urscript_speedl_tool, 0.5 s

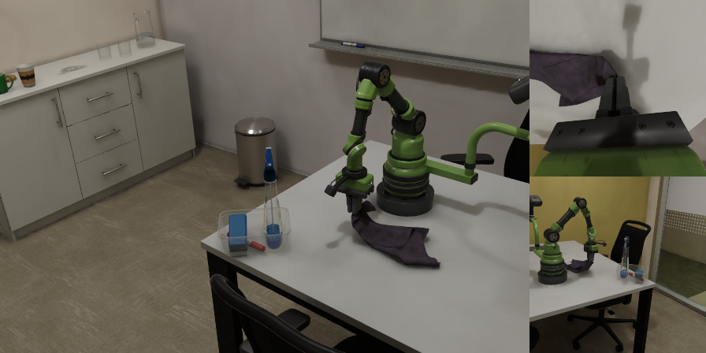R 203 859 1456, 1 100 0, -81 1 58, 3. Camera 960, -3 46 89, 100 6 0

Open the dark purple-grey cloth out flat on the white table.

speedl(in_tool([0.033, 0.093, 0.109, -0.01, -0.01, -0.30]), a=5)
rq_move(246)
